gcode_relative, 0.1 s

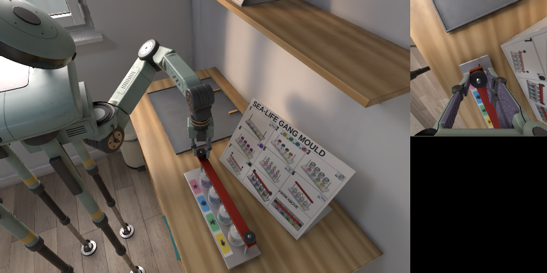R 536 -183 143, 0 0 -100, 94 -35 0, 32. Base. Camera 308 -754 853, 27 64 -72, 92 -40 -1

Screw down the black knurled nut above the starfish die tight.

G91 G1 X0.0 Y0.0 Z0.0 A0.0 B0.0 C-5.5 S22.7
